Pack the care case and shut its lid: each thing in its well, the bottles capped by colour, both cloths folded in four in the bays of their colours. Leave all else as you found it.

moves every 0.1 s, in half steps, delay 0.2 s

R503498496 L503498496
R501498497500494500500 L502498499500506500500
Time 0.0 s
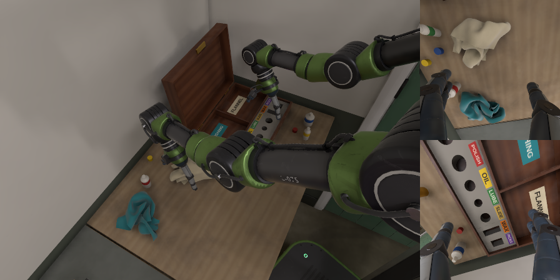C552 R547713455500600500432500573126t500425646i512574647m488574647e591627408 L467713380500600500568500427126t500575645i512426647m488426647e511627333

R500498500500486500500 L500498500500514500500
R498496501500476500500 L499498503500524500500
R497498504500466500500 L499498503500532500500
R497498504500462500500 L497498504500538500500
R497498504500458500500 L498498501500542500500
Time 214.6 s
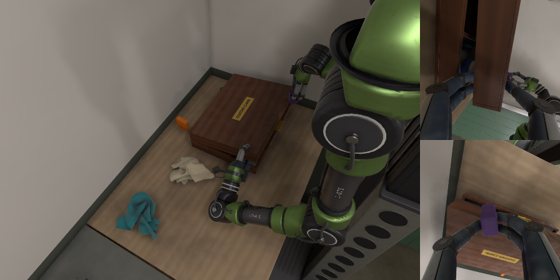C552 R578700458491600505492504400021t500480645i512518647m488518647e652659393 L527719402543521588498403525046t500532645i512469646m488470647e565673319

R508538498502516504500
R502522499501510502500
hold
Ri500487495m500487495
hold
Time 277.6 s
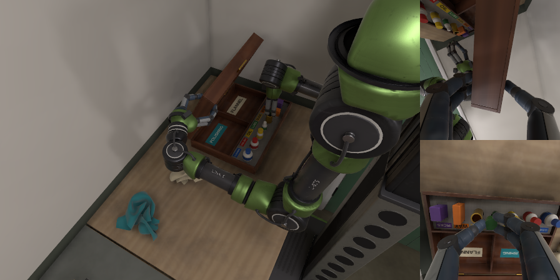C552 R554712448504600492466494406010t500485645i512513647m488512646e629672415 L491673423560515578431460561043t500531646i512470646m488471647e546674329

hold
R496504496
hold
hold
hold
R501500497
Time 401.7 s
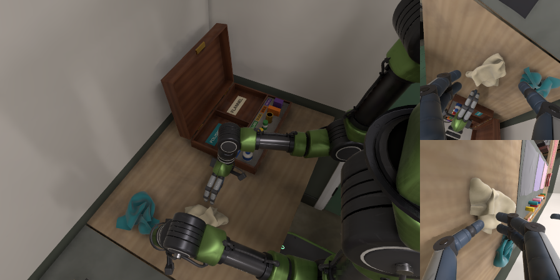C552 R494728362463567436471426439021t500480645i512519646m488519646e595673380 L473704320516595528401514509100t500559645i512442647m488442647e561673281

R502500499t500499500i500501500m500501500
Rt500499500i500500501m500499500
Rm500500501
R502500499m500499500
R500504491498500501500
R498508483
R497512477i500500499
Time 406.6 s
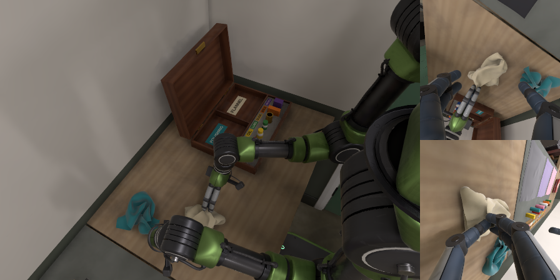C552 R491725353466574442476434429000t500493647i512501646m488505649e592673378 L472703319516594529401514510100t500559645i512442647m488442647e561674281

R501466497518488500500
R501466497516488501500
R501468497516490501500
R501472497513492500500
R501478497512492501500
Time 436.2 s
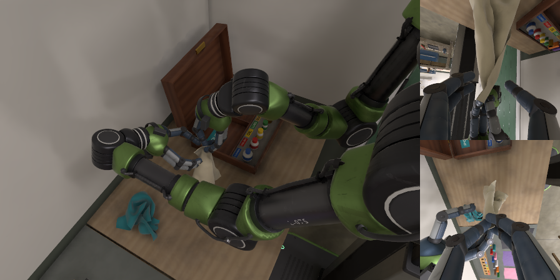C552 R493653365484599498584512447000t500494647i512501646m488505648e588647374 L485663365587549498502500600050t500534645i512467646m488466647e511637306

L511496499t500496500i500504500m500504500
L508498498t500502501i500500501m500500501
Lt500502500
Li500499500m500499500
hold
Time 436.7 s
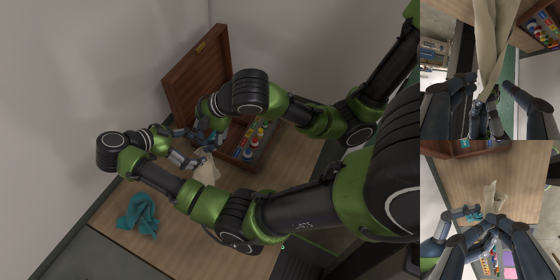C552 R493653365484599498584512447000t500494647i512501646m488505648e588647374 L488662365588547500500500600043t500530645i512470646m488470646e514639305

hold
L505496497t500496500i500504500m500504500
L508494494t500495500i500505500m500505500
Li500505500m500505500
Lt500495500i500505500m500505500
Lt500495500i500505500m500505500
Lt500495500i500505500m500505500
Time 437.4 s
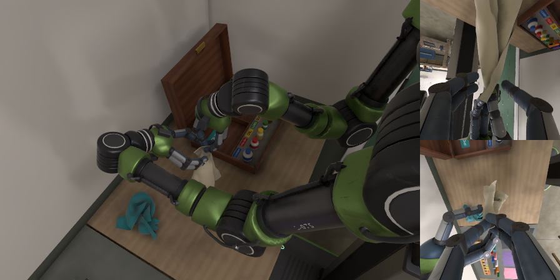C552 R493653365484599498584512447000t500494647i512501646m488505648e588647374 L488661364588547500500500600037t500528645i512473646m488473647e515639304

Lt500495500i500505500m500505500
Lt500496500i500505500m500505500
Lt500496500i500505500m500505500
Lt500496500i500505500m500505500
Lt500496500i500505500m500505500
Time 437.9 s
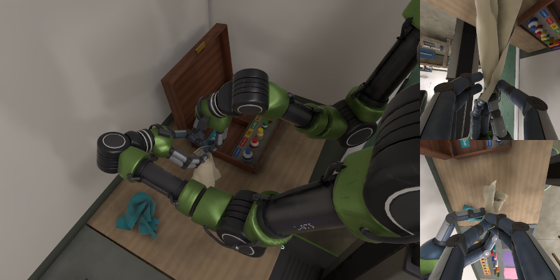C552 R493653365484599498584512447000t500494647i512501646m488505648e588647374 L488661364588547500500500600023t500521645i512480647m488480647e515639304

Lt500496500i500505500m500505500
Lt500496500i500505500m500505500
Lt500496500i500505500m500505500
Lt500495500i500505500m500505500
Lt500495500i500505500m500505500
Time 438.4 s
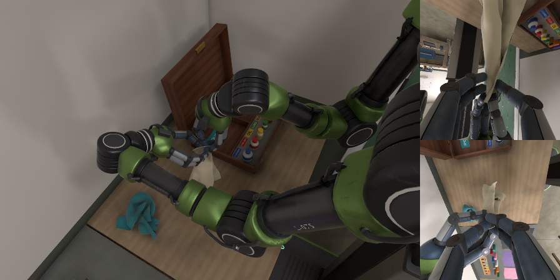C552 R493653365484599499584512447000t500494647i512501646m488505648e588647374 L488661364588547500500500600010t500515645i512488647m488487647e515639304

Lt500495500i500505500m500506500
Lt500495500i500505500m500506500
Lt500495500i500506500m500507499
Lt500494500i500507500m500508499
Lt500497499i500503499m500505498
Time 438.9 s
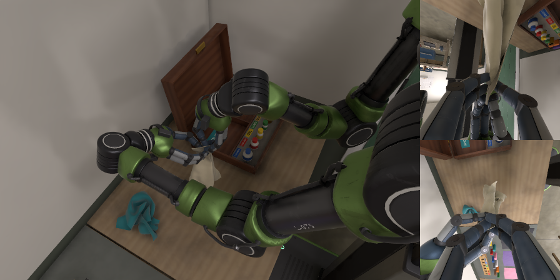C552 R493653365484599499584512447000t500494647i512501646m488505648e588647374 L488661364588547500500500600000t500509646i512493647m488492648e515639304

Lt500492497i500507497m500509497
hold
hold
hold
hold
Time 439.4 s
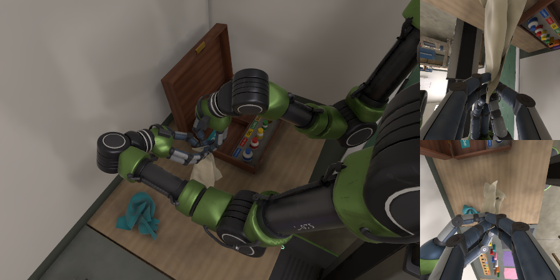C552 R493653365484599499584513447000t500494647i512501646m488505648e588647374 L488661364588547500500500600000t500508647i512495648m488493649e515639304

hold
hold
hold
hold
hold
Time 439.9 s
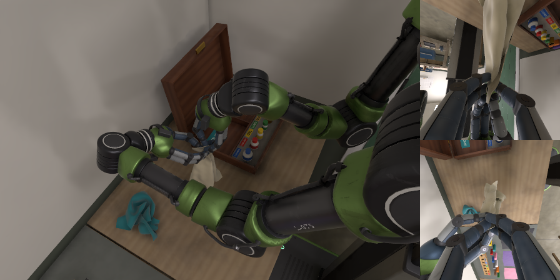C552 R493653365484599499584513447000t500494647i512501646m488505648e588647374 L488661364588547500500500600000t500508647i512495648m488493649e515639304

hold
hold
hold
hold
hold
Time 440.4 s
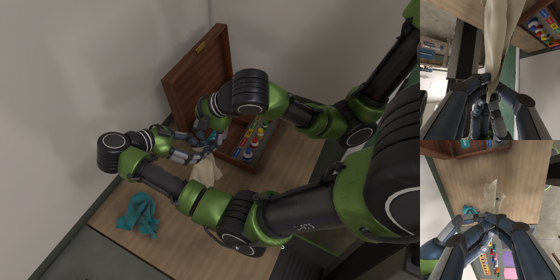C552 R493653365484599499584513447000t500494647i512501646m488505648e588647374 L488661364588547500500500600000t500508647i512495648m488493649e515639304

hold
hold
hold
hold
hold
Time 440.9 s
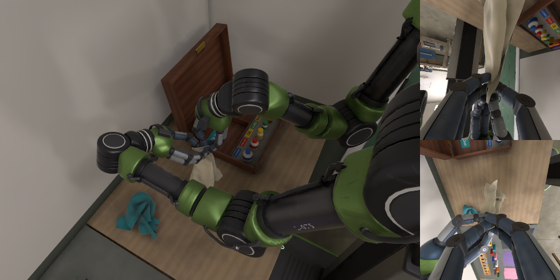C552 R493653365484599499584513447000t500494647i512501646m488505648e588647374 L488661364588547500500500600000t500508647i512495648m488493649e515639304

hold
hold
hold
hold
hold
hold
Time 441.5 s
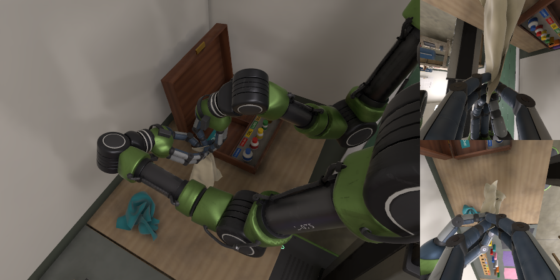C552 R493653365484599499584513447000t500494647i512501646m488505648e588647374 L488661364588547500500500600000t500508647i512495648m488493649e515639304

hold
hold
hold
hold
hold
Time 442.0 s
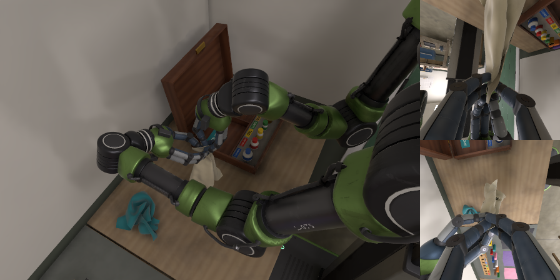C552 R493653365484599499584513447000t500494647i512501646m488505648e588647374 L488661364588547500500500600000t500508647i512495648m488493649e515639304

hold
hold
hold
hold
hold
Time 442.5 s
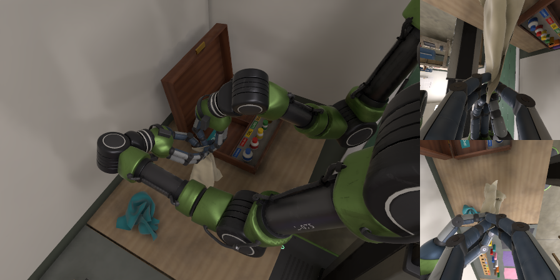C552 R493653365484599499584513447000t500494647i512501646m488505648e588647374 L488661364588547500500500600000t500508647i512495648m488493649e515639304

hold
hold
hold
hold
hold
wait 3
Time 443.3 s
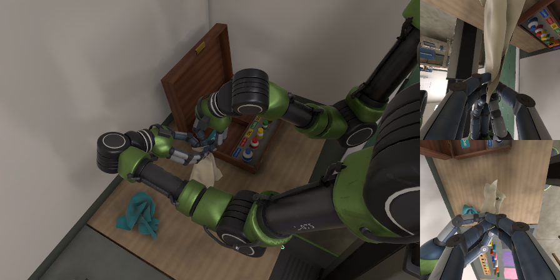C552 R493653365484599499584513447000t500494647i512501646m488505648e588647374 L488661364588547500500500600000t500508647i512495648m488493649e515639304

hold
Rt500507496i500498498m500493496
Rt500497498i500508500m500503498
Rt500488499i500516500m500512498
Rt500486500i500516501m500514499
Ri500512501m500513500
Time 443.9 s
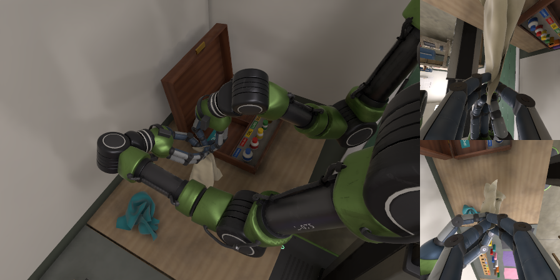C552 R493653365484599499584513447000t500492645i512505646m488506647e588647374 L488661364588547500500500600000t500508647i512495648m488494649e515639304

Rm500506500
Rt500499500
Li500508497
Lt500492497m500508497
hold
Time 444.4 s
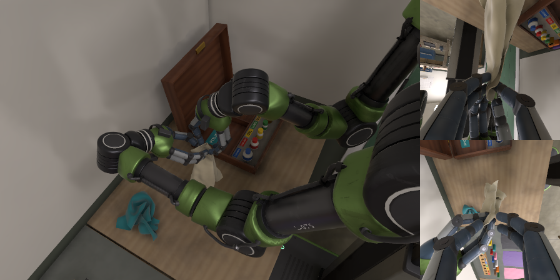C552 R493653365484599498584512447022t500479646i512519647m488519646e588647374 L488661364588547500500500600000t500508647i512495648m488495649e515639304

Lm500508496
hold
Lt500491496
hold
Li500508496
